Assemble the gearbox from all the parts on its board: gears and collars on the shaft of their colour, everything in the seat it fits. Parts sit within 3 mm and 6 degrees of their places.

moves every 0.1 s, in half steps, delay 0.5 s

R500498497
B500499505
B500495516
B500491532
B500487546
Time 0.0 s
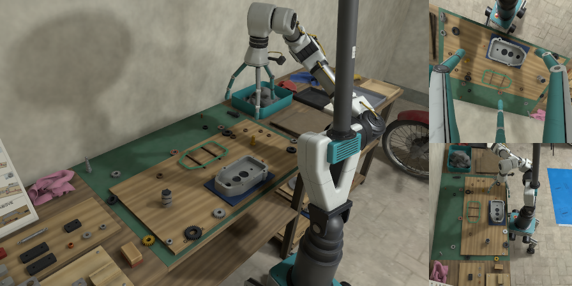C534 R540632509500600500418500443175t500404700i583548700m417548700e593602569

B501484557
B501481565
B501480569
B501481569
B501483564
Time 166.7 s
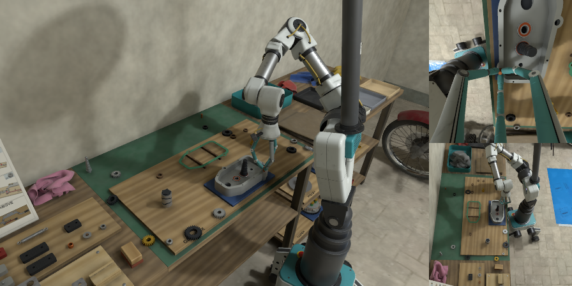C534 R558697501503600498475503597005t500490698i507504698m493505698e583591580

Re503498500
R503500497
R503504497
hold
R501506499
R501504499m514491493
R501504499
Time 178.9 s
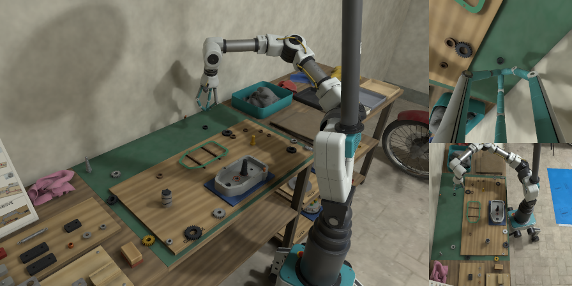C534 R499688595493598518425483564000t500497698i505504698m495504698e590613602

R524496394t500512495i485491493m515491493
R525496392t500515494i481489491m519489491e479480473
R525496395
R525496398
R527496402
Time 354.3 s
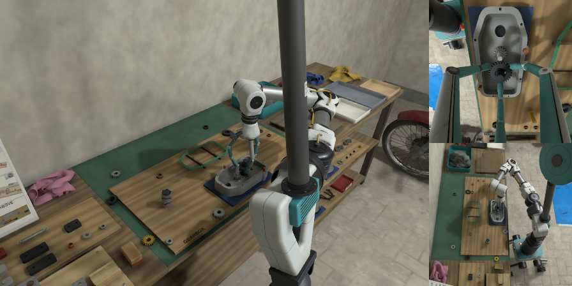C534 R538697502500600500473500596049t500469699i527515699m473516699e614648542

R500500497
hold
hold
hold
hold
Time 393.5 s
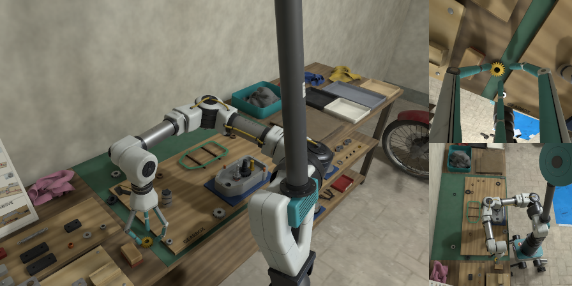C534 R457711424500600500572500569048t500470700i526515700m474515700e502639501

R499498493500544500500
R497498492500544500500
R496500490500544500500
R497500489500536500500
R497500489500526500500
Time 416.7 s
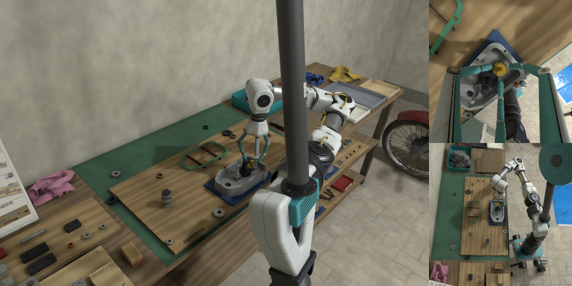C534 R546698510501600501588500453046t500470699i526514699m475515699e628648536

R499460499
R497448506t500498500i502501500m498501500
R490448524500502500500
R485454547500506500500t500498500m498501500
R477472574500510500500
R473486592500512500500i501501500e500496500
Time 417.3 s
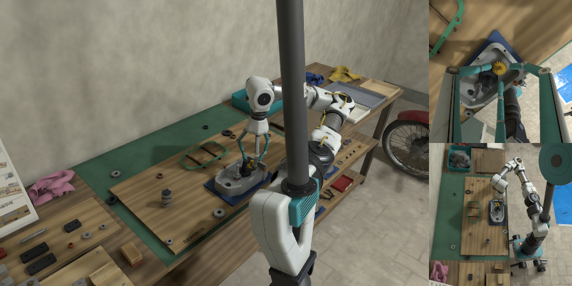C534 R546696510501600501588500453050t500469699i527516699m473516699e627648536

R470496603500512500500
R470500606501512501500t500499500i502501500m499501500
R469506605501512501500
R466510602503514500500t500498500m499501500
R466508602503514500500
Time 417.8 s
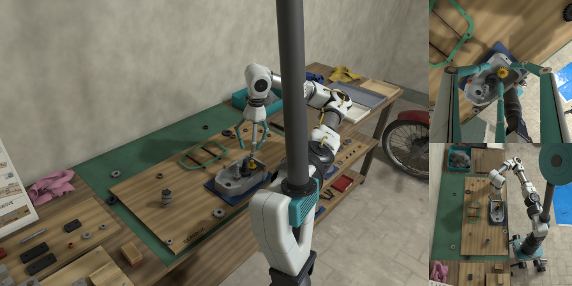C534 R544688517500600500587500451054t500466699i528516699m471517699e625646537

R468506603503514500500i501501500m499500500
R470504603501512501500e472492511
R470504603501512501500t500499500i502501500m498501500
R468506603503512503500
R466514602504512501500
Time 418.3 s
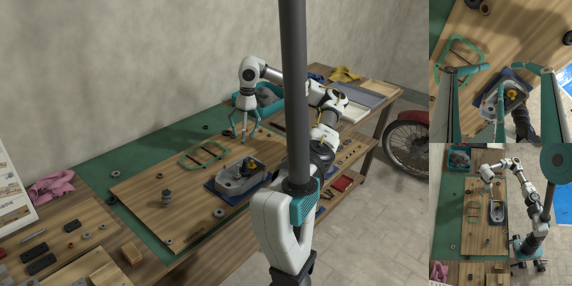C534 R537689542501600499582499442057t500465699i530517699m470518699e622646539

R469528593503510500500
R472540585503508500500
R477548568
R482550552
R487544535501502501500
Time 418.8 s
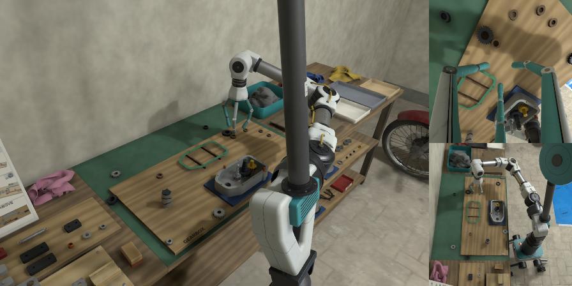C534 R530690564500600499576499435061t500463699i532518699m468519699e614644542

R490536524
R494526517
R496518513
R497510508
R497506506
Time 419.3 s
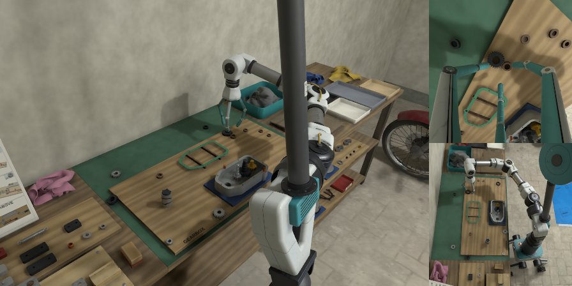C534 R525700581500600499573499432061t500463699i532519699m468519699e605645544

hold
hold
hold
hold
R500498497
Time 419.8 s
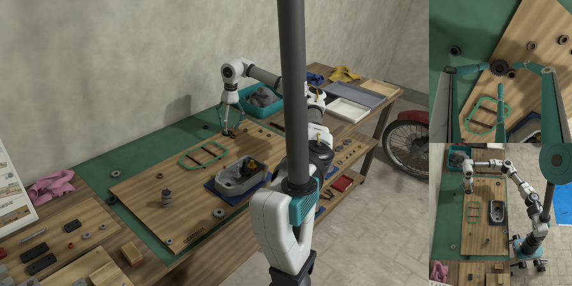C534 R524705585500600499573500431061t500463699i532519699m468519699e603647545

R499500499
R499504496501500499500
R499506496
R499508496
R500510497
R500510497
R501510499
R501510499
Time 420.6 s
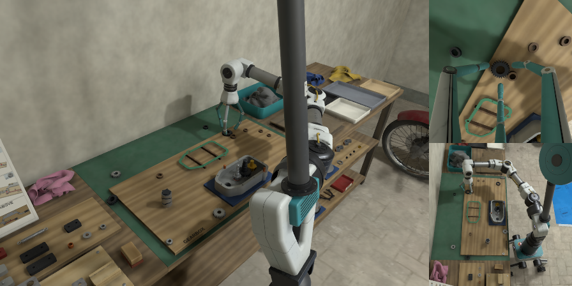C534 R523706585500600500573500431061t500463699i532519699m468519699e603647545

R501510499
R500508497
R500504497
R500502497
hold
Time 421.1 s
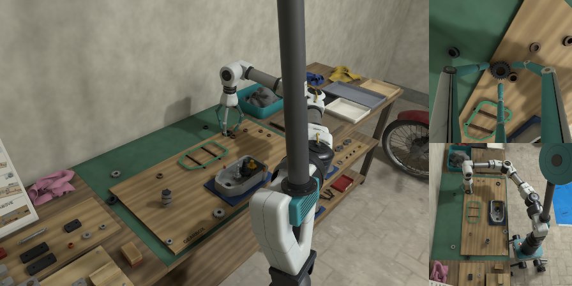C534 R523709585501600500573500431061t500463699i532519699m468519699e603648545

hold
hold
Rt500502500i498499500m502499500
Rt500504500i496498500m504498500
hold
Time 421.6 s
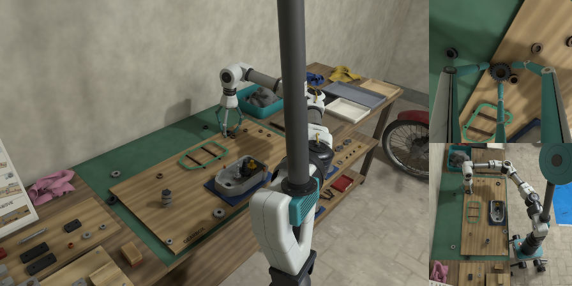C534 R523711585500600500573500431061t500463699i532519699m468519699e603649545

Rt500504500i496498500m504498500
Rt500504500i496498500m504498500
Rt500504500i496498500m504498500
Rt500504500i496498500m499500500
Ri495497499m505497499
Rt500511497i485491496m516491496
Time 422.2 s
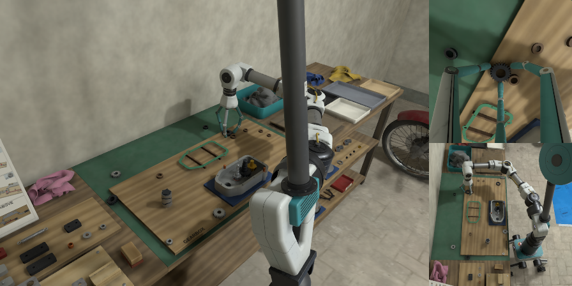C534 R523711585501600500573500431054t500467699i529517699m471517699e603649545

Rt500519495i476485492m526485492
Rt500520494i474484491m526485491
hold
Ri475485491
Rt500518495
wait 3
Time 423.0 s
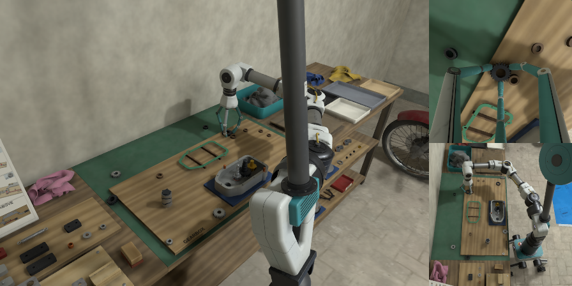C534 R523711585501600500573500431044t500472699i524515699m475515699e603649545

hold
hold
hold
R501494496
R501492496
R501488496
R500488497
R500488497
R500490497
R500490497
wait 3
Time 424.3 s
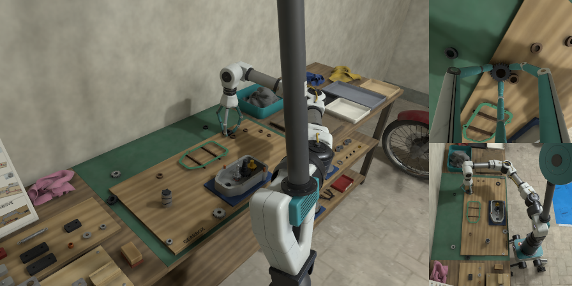C534 R523710585501600500573500431043t500473698i524515699m476515699e603648545

R500488497
R500480497
R500466497e497486500
R500456494
R501446487
R503438477
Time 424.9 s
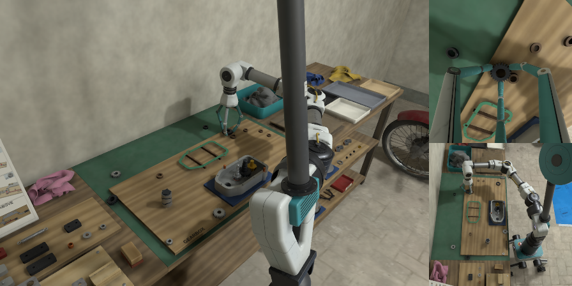C534 R523709585501600500573500431043t500473698i524515699m476515699e603648545

R508442463
R515452448
R517462435500502500500
R515466428499502499500
R515466425499502499500
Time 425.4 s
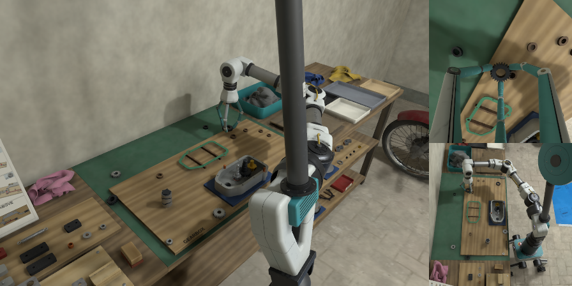C534 R523703585501600500573500431043t500473698i524515699m476515699e603646545

R515468425
R517468426499502499500
R515468425
R514468424
R517468421497502500500
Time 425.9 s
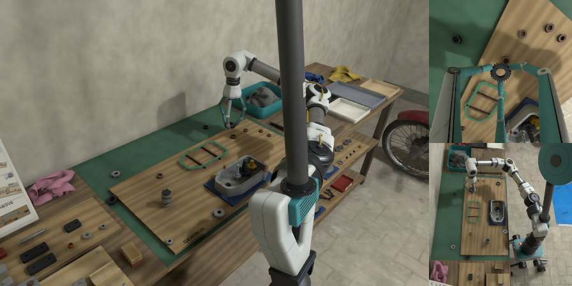C534 R526694575500600501572500431043t500473698i524515699m476515699e607644544

R518472419
R518476419
R515482419499500499500
R513486419
R513488419
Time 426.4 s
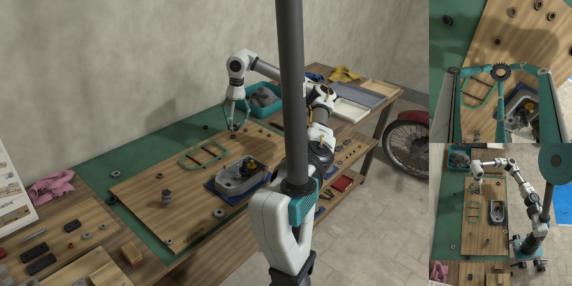C534 R529688559501600500571500430043t500473698i524515699m476515699e612644542

R514490421e513496496
R515492419e513494496
R515492419
R513492419
R511494421
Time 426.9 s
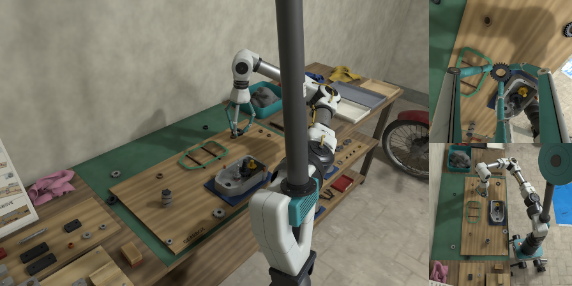C534 R532684543501600500571499429043t500473698i524515699m476515699e615644541

R511492421
R511490421
R511490421
R510492422
R510500434
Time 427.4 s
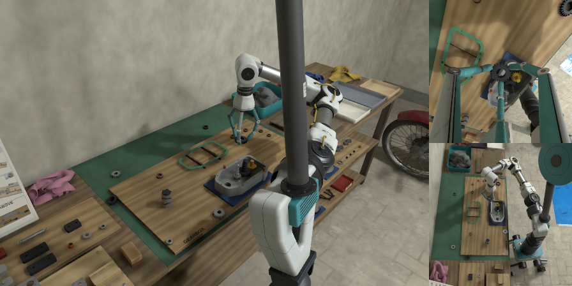C534 R535682526501600500571499429043t500473698i524515699m476515699e616642541

R510508448
R507514465
R503518477t500517495i475484490
R499516487
R497512492
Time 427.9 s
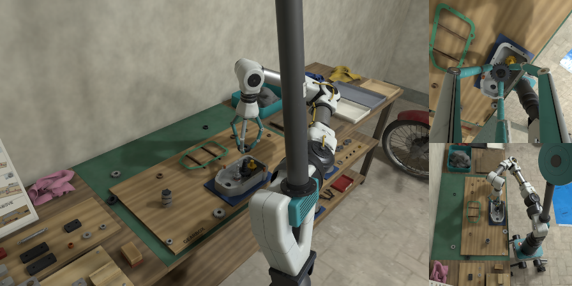C534 R537681512501600500571499429043t500473698i524515699m476515699e613641541

R499508493
hold
hold
hold
hold
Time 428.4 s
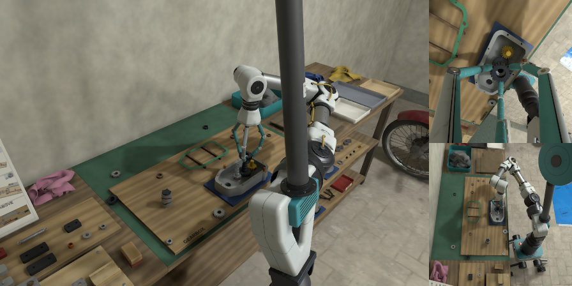C534 R538684503501600499571499429043t500472698i524514699m476514699e612641542

R500498497
hold
R501500496
R501500496
R501502496
hold
R501500499
hold
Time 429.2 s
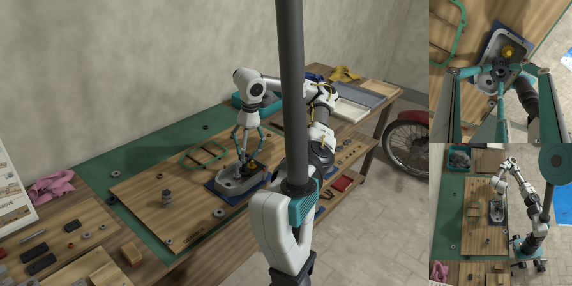C534 R538686502501600499571498429043t500472698i524514699m476514699e612641542

R501500499
R500504497
R500508497
R500514497
R500516497
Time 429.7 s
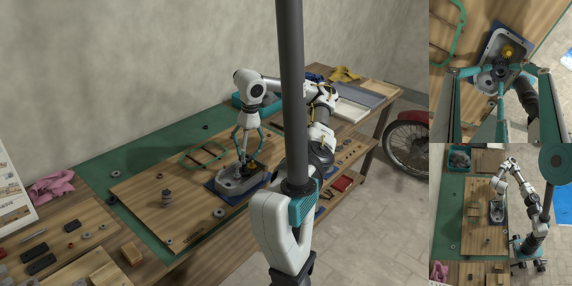C534 R538687502501600499571498429043t500472698i524514699m476514699e612641542

R500516497
R501516496
R503516497
R503518497
R501518499i476484491m525487491
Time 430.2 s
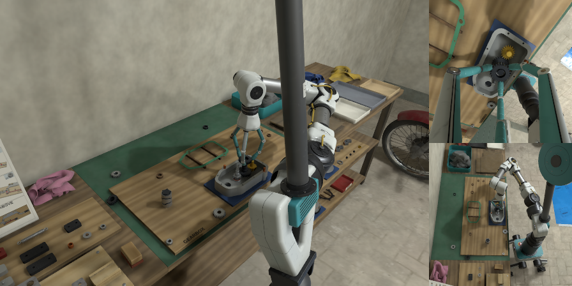C534 R538689502501600499571498429043t500472698i524514699m476514699e613642542

R501518499
R500516497
R500514497
R499510499
R500504497
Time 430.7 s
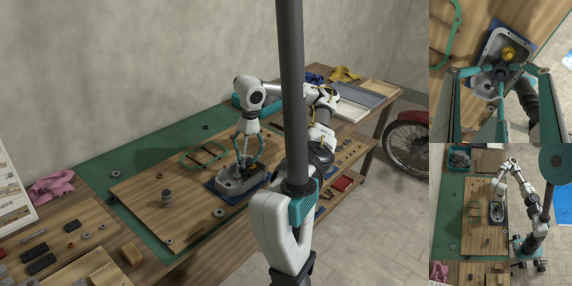C534 R538693502501600499571498429043t500472698i524514699m476514699e614644541

hold
hold
hold
R499496496503500500500t500518496m523486492
R497496494
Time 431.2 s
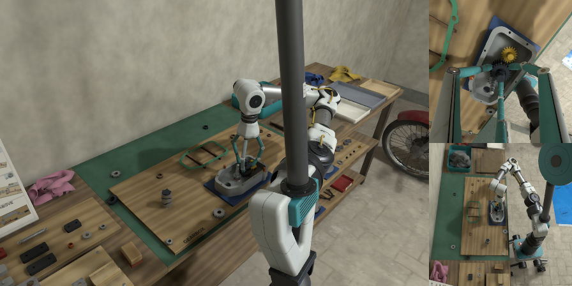C534 R538697503501600499571498429043t500472698i525514699m476514698e615645541

R497498494503500500500
hold
hold
R503500497
hold
R503500497
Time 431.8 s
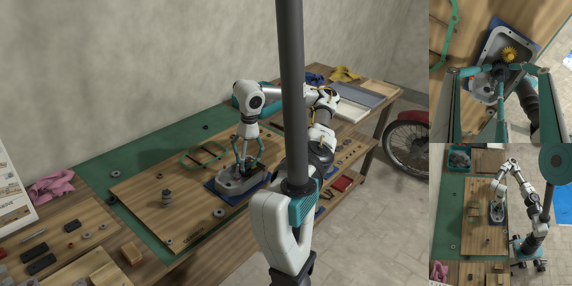C534 R538697502501600500571499429043t500472699i525513699m476514698e614645541

hold
hold
R500498497
hold
hold
hold
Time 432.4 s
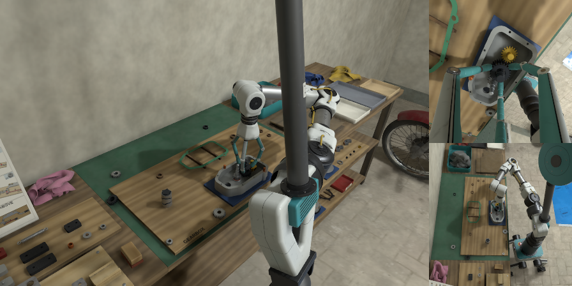C534 R538697502501600500571499429043t500472699i525513699m476514698e614645541

R500500497
hold
R500500497
R500500497i475486491m523486492
R500500497
R500500497
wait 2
R500498497
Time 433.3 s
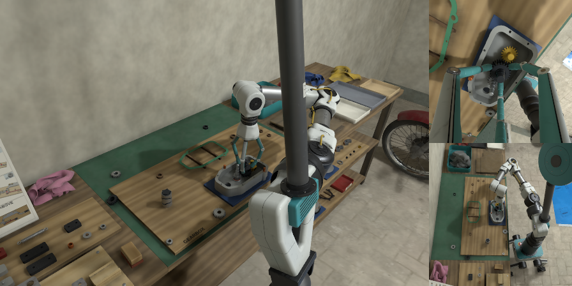C534 R538698502501600500571499429043t500472699i524513699m476514698e614645541

hold
hold
R500498497
hold
R500500497
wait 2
R500500497
hold
R500502494
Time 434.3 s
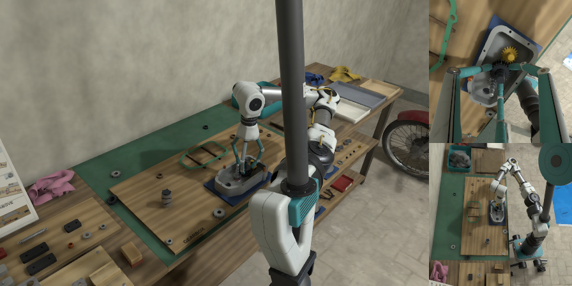C534 R538699502501600500571499429043t500472699i524514699m476514698e614645541

R500502494
R500502497
R500502497
hold
hold
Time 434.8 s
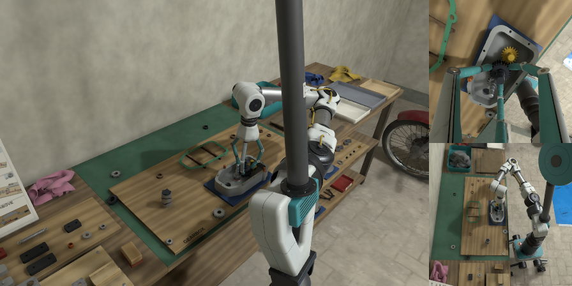C534 R538699502501600500571499429043t500472699i524514699m476514698e614645541

hold
hold
R497500497
hold
R500502497
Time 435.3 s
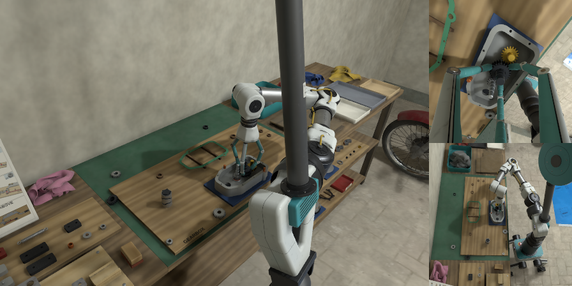C534 R538700502501600500571499429043t500472699i524513699m476514698e615646541

R500502497
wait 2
R500498497t500509498i487492496m512493497
R500496497t500499500i500500501m500500501
Ri501500500m499500500
Rt500499500i501501500m499500500
Rt500499500i501501499m499501499
Rt500498500i501501500m499501500
Rt500497500i502501500m498501500
Ri502501500m498501500
Rt500498500i502501500m498501500
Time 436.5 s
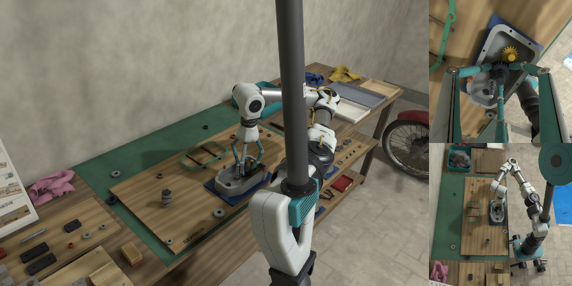C534 R538700502501600500571499429048t500470699i527515699m474515699e614646541

Ri502501500m498501500
R500492497
R501480496t500499501e507492496
R501464496t500500501m500500501e503486497
R500446494
R494432497i500500501
R483420500500502500500
R460430500500506500500i499500500
R429456500500510500500
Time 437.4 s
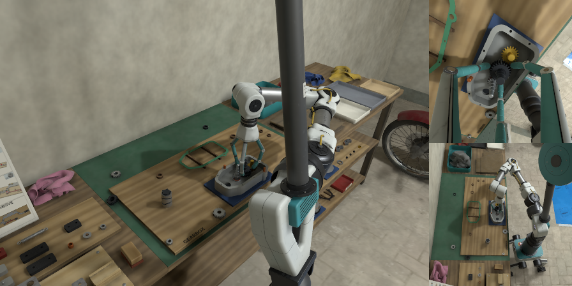C534 R538699502501600500571499429057t500465699i530517699m470517699e614645541

R401482497500514500500t500501500
R385498496500516500500
R381504495501518501500e394478507
R383506496501518501500
R384504497501518501500i499500500m501500500
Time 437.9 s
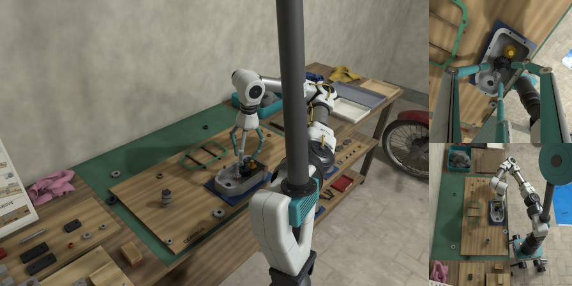C534 R535686502501600500570500429056t500465700i530517700m470517700e609640543

R387502497501518501500
R385502499501518501500
R384502500500518503500
R381506503500516503500t500501500i500499500m501499500
R383510507500518503500e414494479
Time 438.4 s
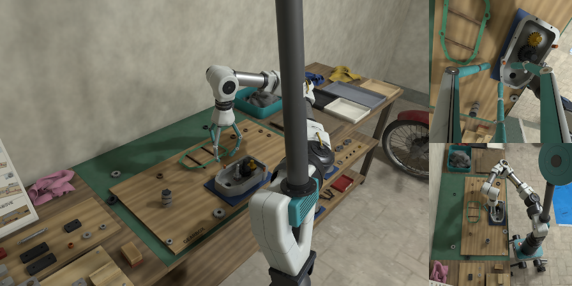C534 R512685503502600500561499421055t500466700i529517699m470517700e586635545

R383510504501518501500
R381508500503518503500
R378508495503518503500t500501500i499500500
R378508495501518504500
R378508497500518503500
